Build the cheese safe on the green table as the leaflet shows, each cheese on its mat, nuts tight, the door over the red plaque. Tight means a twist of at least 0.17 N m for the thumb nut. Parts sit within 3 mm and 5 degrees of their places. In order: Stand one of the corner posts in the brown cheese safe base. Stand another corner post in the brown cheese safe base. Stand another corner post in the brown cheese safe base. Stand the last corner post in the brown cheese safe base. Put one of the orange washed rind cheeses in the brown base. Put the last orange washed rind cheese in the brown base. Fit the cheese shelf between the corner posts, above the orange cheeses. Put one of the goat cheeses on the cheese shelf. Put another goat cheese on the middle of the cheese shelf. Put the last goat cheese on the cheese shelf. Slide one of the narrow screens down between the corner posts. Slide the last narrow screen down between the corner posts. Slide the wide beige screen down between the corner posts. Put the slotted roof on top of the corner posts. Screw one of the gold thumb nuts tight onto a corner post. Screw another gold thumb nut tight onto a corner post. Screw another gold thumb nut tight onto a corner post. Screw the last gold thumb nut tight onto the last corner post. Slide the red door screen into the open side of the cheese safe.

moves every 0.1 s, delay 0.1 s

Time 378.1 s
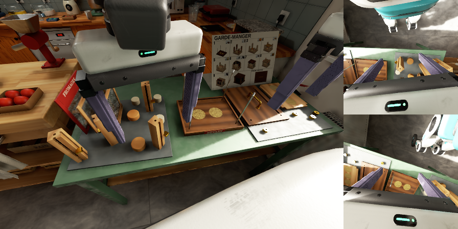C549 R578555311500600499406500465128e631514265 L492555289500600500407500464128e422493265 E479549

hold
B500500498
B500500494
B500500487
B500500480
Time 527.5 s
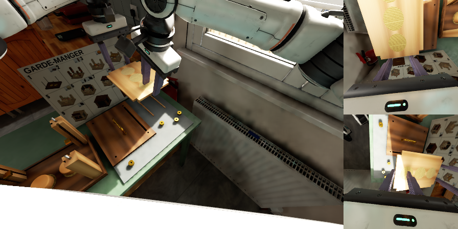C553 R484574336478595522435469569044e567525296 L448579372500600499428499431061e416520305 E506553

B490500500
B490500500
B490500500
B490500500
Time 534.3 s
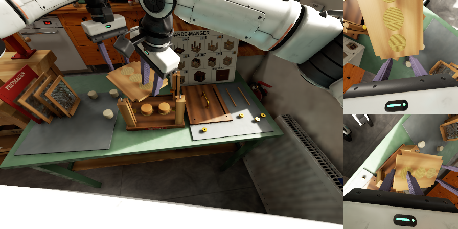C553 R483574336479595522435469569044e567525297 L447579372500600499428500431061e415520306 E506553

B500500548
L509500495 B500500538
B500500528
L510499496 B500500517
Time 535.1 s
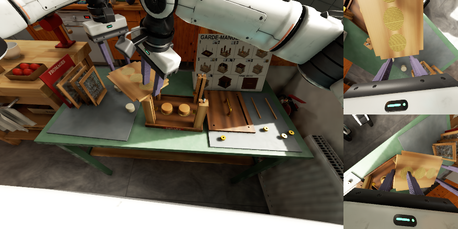C553 R484574336479595523435469569044e567525298 L448579373500600500427500431061e416521307 E506553

B549500500
B554500500
B554500500
B549500500
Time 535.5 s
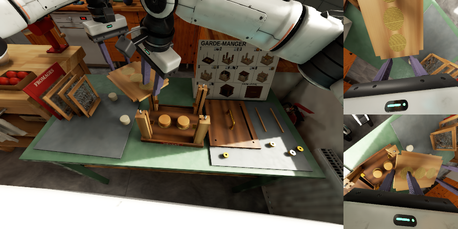C553 R484574336479595522435469569044e567525297 L448579373500600499428499431061e416520306 E506553

B538500500
B524500500
hold
hold
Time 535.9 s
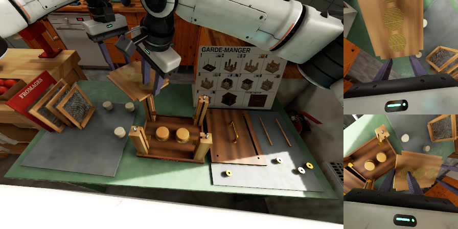C553 R484574336478595522435469569044e567525296 L448580372500600499428499431061e416520305 E506553

R494496503
L508499495
hold
hold
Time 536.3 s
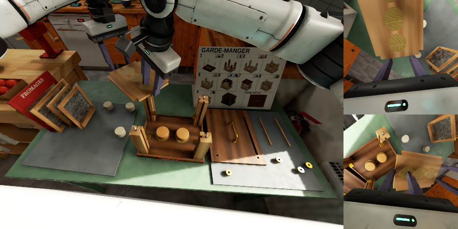C553 R484574336479595522435469569044e567525297 L448579372500600499427499431061e416520306 E506553

hold
hold
hold
hold
hold
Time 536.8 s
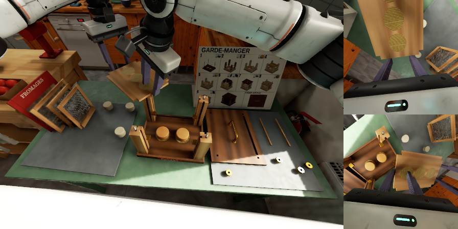C553 R484574336479595522435469569044e567525297 L448579373500600499427499431061e416520306 E506553

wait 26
R496497505 L509500493
R498497504503499503500 L510500491498499498500
R501498503503497503509 L511499489498497498500
R504499501503496503500 L513499486499496498500
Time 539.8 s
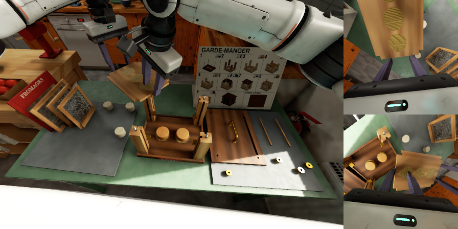C553 R485574335478595522433469568044e569526297 L448580371500600499429499429061e415520305 E506553

R507499499503495503500 L515499483499495498500
R510498498502493504500 L516499480498493498500
R514498496502491504500 L518499477498492499500
R515498495502491503500 L519499474499491499500
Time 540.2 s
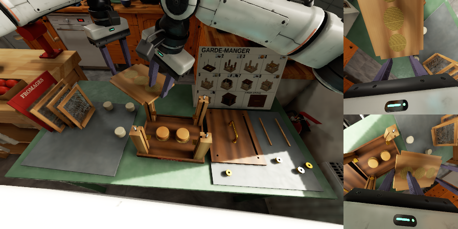C553 R492574333474595520427468560045e578528295 L452580364499600500437499423061e410520303 E506553

R515498493502490503500 L520499472499491498500
R514499493502490503500 L520498472498490497500
R514499494502490503500 L521498472498490498500
R513499494502490503500 L521498472499490498500
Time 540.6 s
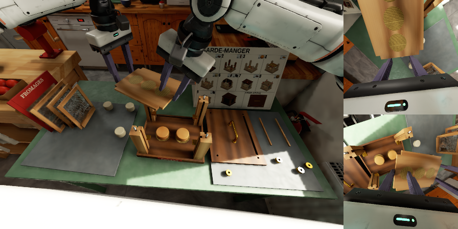C553 R501575329472595516419468549045e588530292 L457580354498600500449499414061e405519301 E506553

R512499494502490504500 L521498472499490498500
R512499493502490504500 L522498473499490498500
R512498493502490504500e520504490 L523498473499490498500
R511498493502490504500e519503490 L524498473499490497500
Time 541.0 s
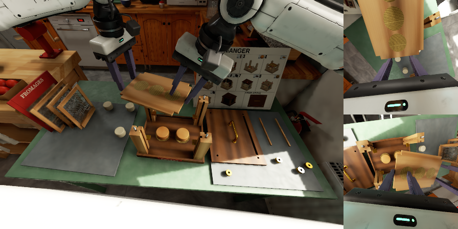C553 R510575325469594512413467536045e597532288 L462579344497600501462500407061e403518300 E506553

R510498493502490504509 L523499473499490497500
R510498492501489504500 L523499473499490497500
R510499492501489504500 L524499472499490497500
R509499492501490504500 L524498474499490497500
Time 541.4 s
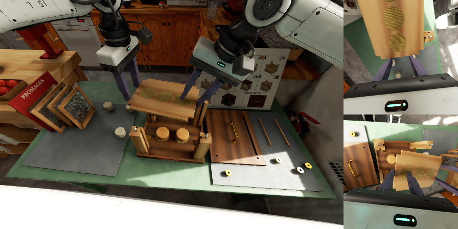C553 R518576321467594507409466523045e605535283 L468580333497600501476500403061e403517299 E506553

R507502493501491504500 L522501476499491498500
R504505494501492504509 L520505479500492498500
R500509496501494504500 L517510486500494497500
R496512498 L513513493
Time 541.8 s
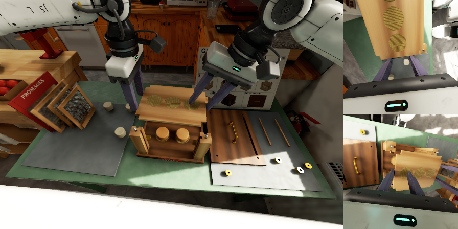C553 R524579319466594504407466512048e609537280 L473583325496600501488500401061e404517300 E506553

R493513499501498504509 L510513497
R492512500 L509512498
R492511500 L508511499e501503501
R492509500 L508510500e501502500
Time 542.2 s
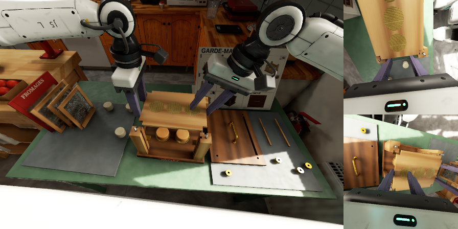C553 R524585319466594504407465511049e610540279 L474589324496600500488500401061e404519301 E506553

R492506500e501504499 L508506500
R492503499 L508502499
R491500499 L508500499
hold
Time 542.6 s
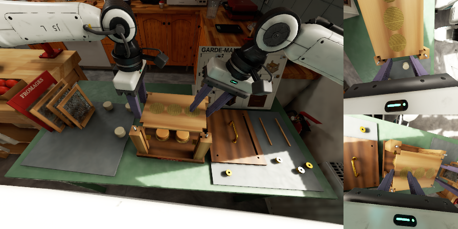C553 R525586319466594504407466511049e611540278 L474590324497600500488500401061e405519301 E506553

hold
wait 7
L507499499500499497500
R490499499 L507500499
R489500499 L506500499
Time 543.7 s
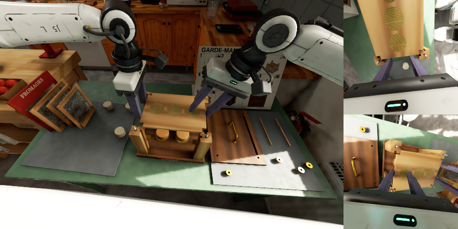C553 R524586319466594504407466511049e611540278 L474590324497600500489500401061e404519301 E506553

R489500498 L506500499
R489500498500499504500 L506501498
R490500498 L506501498500499498500
R490500498 L506500499
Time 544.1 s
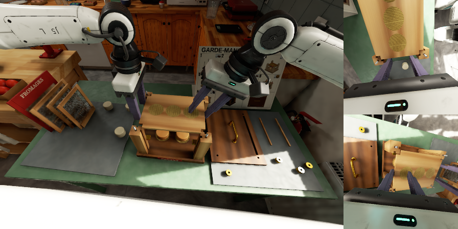C553 R524587318466594504407465511049e610541279 L473591323496600500489499401061e404519300 E506553

L506499499
hold
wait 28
R491499500501499504500
R491500500 L507499501
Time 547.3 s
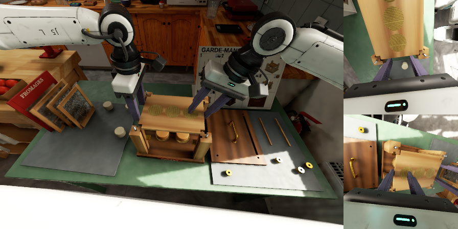C553 R523587318465594504407465511049e610541279 L473591323496600500489499401061e403519300 E506553

R491500500 L508500501501500498500
R492501500 L508501500
R491501499 L508502500
R491501499 L507502500
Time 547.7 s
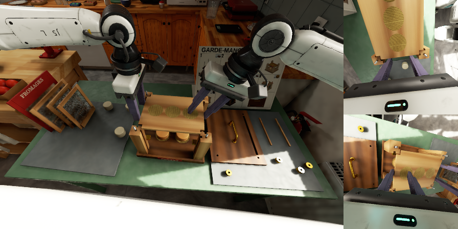C553 R523588319465594504407465511049e611542278 L473592323496600500489500401061e404519300 E506553

R491501499 L507501500
R492501499 L508501500
R492501499 L508501499
hold
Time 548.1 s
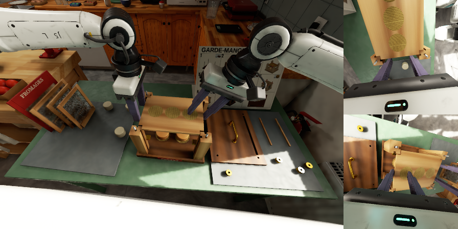C553 R523589319465594504407465511049e611542278 L473593323496600500489500401061e404520300 E506553

hold
R492499499 L508499500
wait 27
L507499500
R491499499 L507500500
R491501499 L508502500
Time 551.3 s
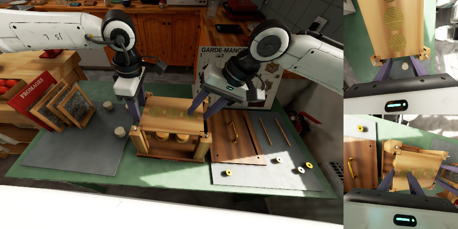C553 R523590318465594504407465511048e611543278 L473594323496600500489500401061e403520300 E506553

R491503499 L508503500
R491504499 L508505500
R491505499 L508506500
R492506499 L508507500
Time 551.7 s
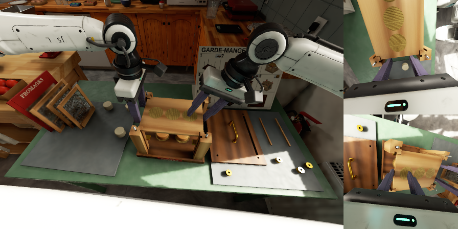C553 R523592318465594504407465511049e611544278 L473596323496600500489500401061e404521301 E506553

R492507499 L508507500
R492507500 L507507500
R491507500 L507507500
R492507499 L507507500
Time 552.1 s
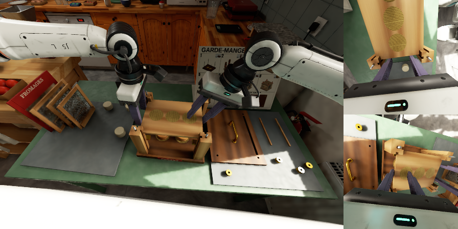C553 R523596319465594504407465511048e611546278 L473599323496600500489500401061e404523301 E506553

R492507499 L508506500
R492507499 L508506500
R491507499 L507507500
R491506499 L507508500
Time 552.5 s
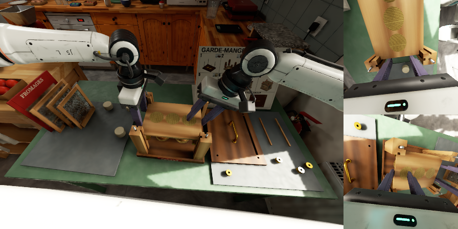C553 R523600319465594504407465511048e611547277 L473603323496600500489500401061e404525301 E506553

R491506499 L507508500
R491506499 L507507500
R492507499 L507507500
R492507499 L508507500
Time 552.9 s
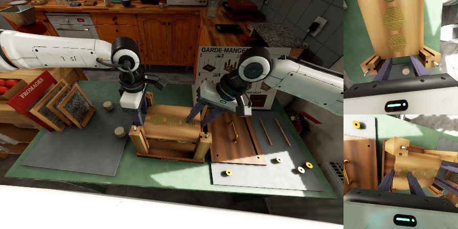C553 R523603318465594504407465511048e611549277 L472607323496600500489500401061e404527302 E506553

R493507499 L508507500
R492507499 L508507500
R492506499 L507507500
R491504500 L507506500
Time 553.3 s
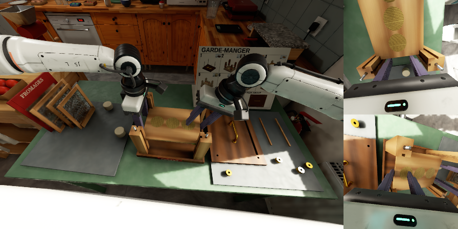C553 R523607318465594504407465511048e611551276 L473610323496600500489500401061e404529302 E506553

R491503500 L507504500
R492502499 L507502500
R492500499 L508501500
R492499499
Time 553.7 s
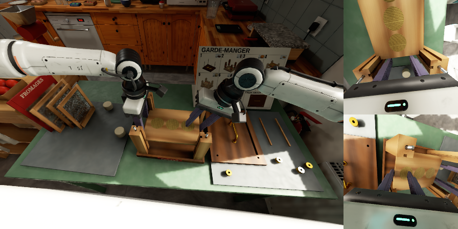C553 R523609318465594504407465511048e611552276 L472612323496600500489500401061e404529302 E506553

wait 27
L507499500
R492499499
R492500499 L507500500
hold
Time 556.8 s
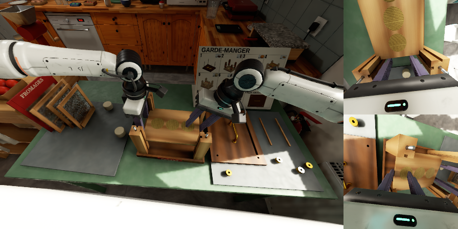C553 R523609318465593504407465511048e611552276 L472613323496600500489500401061e404530302 E506553

R492499499 L507500500
L508500500
R492500499
hold
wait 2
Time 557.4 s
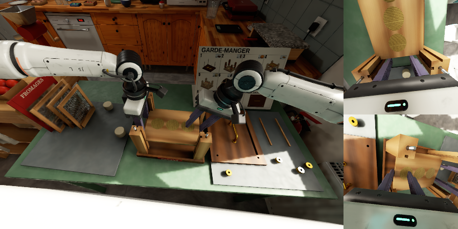C553 R523610319465593504407465511048e611552276 L473613323496600500489500401061e405530302 E506553

hold
R493499499500499504514 L507500500
R494499499 L506500500
R495499499 L504500500
R496499499 L503500501
R499499499500500501497 L499501501
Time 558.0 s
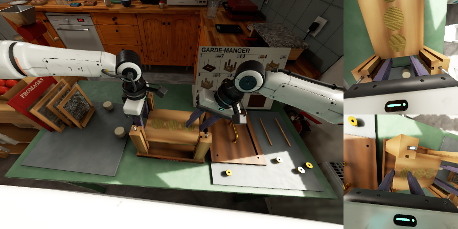C553 R522609318463593504408462510062e611553275 L473613323497600500489500401061e404530302 E506553

R504500500500500501497 L497501501
R504500500 L495501501
R504501499 L495500501
R504501499 L495500501
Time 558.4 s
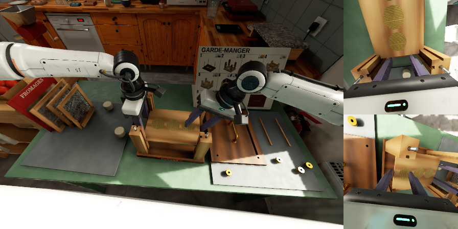C553 R523609318462592504408461510055e613553274 L472613324498600500489500401061e402530301 E506553

R504501500500500500497 L495500501
R503500500
R502500500 L498500500
R501500499500500499497
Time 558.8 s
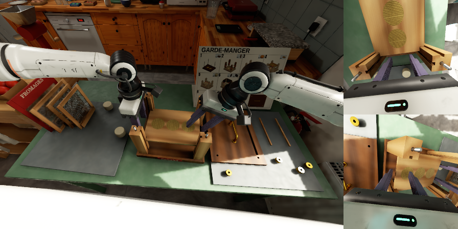C553 R525610318461592504408461510056e614553273 L470613324498600501489500401061e401530300 E506553

hold
R500500500500500500497
hold
hold
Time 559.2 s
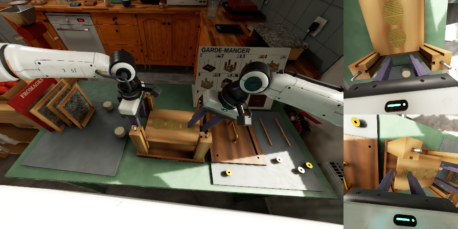C553 R525610318462592504408462510050e614553273 L470613324498600501489500401061e401530300 E506553

R501497500 L497500500
R503494500e503493499 L493499500500500500504
R505488499 L487499500
R507482498 L481500500
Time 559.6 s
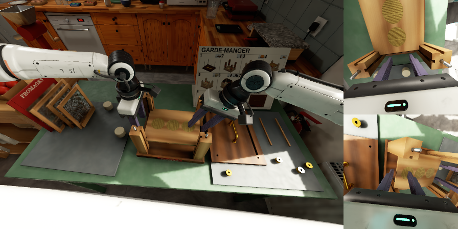C553 R526608318462592504408462510050e615550273 L468613324498600501489500401061e398530299 E506553

R511476498 L476500500500500499500
R516474497500500499500 L472499499499500499503
R524477497500500497500 L470501499e478498482
R532483497499499495500 L470505499
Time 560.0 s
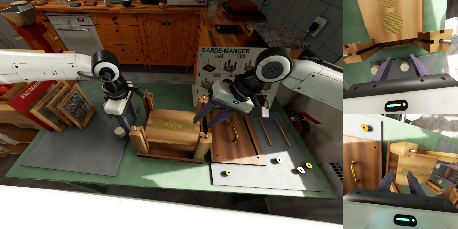C553 R532598317463593505408463510050e619545269 L457613324499600500489500401068e389530292 E506553

R538489496499499494500 L473511499500500500500
R541493495499499492500 L477515498
R543496495499499491500 L484518499
R545497494499499491500 L489520500500500500505
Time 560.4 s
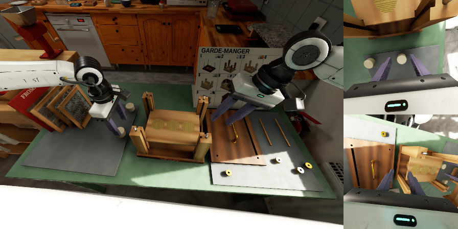C553 R549593315473596504404472509050e625542262 L446619323500600500489500401068e383533286 E506553

R546497494498499492500 L493521500
R545496495499499492500 L496521501
R544496495499499491500 L497521501500500500500
R543496495499499491500 L498519500500500500505
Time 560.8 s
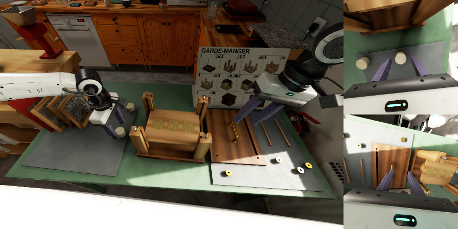C553 R569592312484599502402484508050e629539254 L443628324500600500489500401073e383537286 E506553

R540496496499500492500 L498514501500500500497
R536497496499500493500 L499508500
R529498496499499494500 L499503500
R523498497499499495500 L500501500500500500496
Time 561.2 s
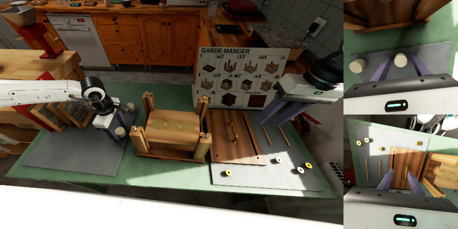C553 R585590310495600500400495507050e632538248 L442633324500600499489499401073e383539286 E506553

R516499498500500496500e503495494 L500500500500500500508
R510499499 Le500496501
hold
hold
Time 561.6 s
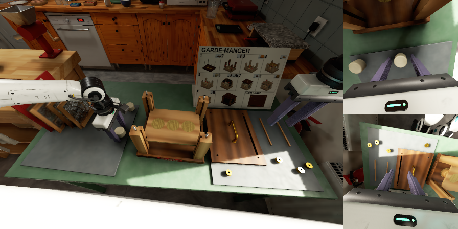C553 R592588309499600500400499507050e633536246 L442632324500600499489499401071e383536286 E506553

R500500500
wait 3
L500500500500500500497
L500500500500500500496
L500500500500500500508
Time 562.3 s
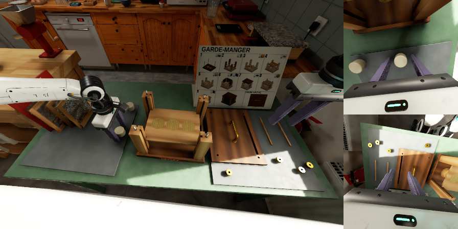C553 R592588309499600500400499507050e633536246 L442632324500600499489499401071e383536287 E506553

L500500500500500500497
hold
hold
L500500500500500500497
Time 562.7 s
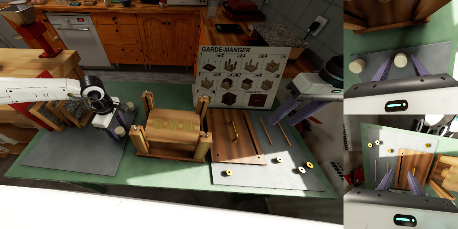C553 R592588309499600500400499507050e633536246 L442632324500600499489499401064e383536287 E506553

hold
L500500500500500500497
hold
L500500500500500500497
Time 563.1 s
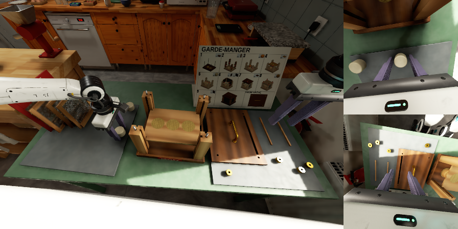C553 R592588309499600500400499507050e633536246 L442632324500600499489499401058e383536287 E506553

hold
L500500500500500500497
hold
L500500500500500500497
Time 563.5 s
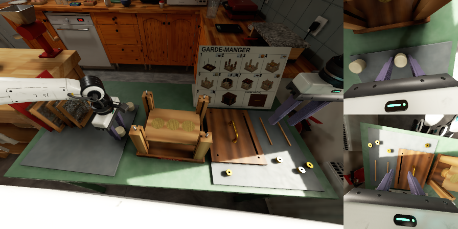C553 R592588309499600500400499507050e633536246 L442632324500600499489499401052e383536287 E506553

hold
L500500500500500500497
hold
L500500500500500500497
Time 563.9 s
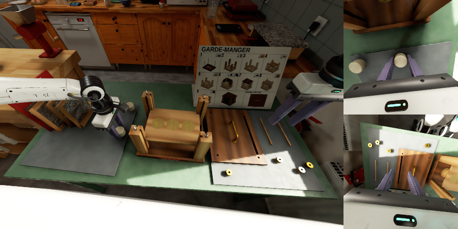C553 R592588309499600500400499507050e633536246 L442632324500600499489499401046e383536287 E506553

hold
L500501500500500500497
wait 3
L500497500
L500493500
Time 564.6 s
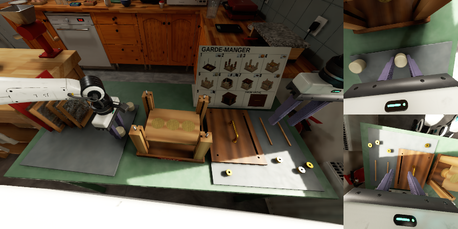C553 R592588309499600500400499507050e633536246 L442632324500600499489499401043e383536287 E506553

L500486500
L500480500
L500472500
L501467501
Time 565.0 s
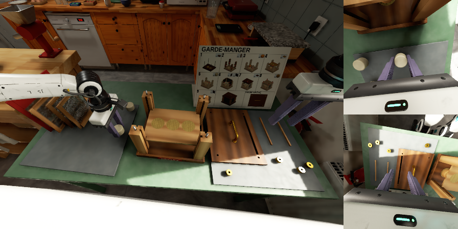C553 R592588309499600500400499507050e633536246 L442625324500600499489499401043e382533285 E506553

L506462501
L511461502
L521465502
L530471501
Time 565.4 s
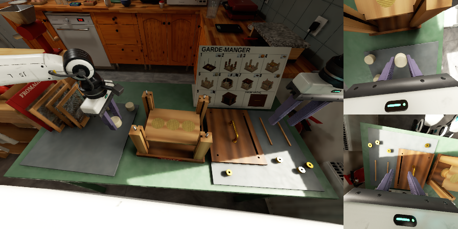C553 R592588309499600500400499507050e633536247 L445609324500600500489500401043e383528286 E506553

L537480501e524487522
L541487501e528488524
L542493500
L542496498
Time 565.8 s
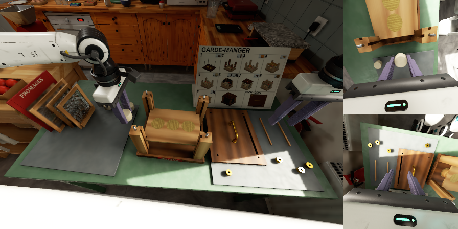C553 R592589309500600500400500507050e633536246 L462601324499600499489499401043e396524296 E506553

L542499497
L542500496
L542500495
L542500495
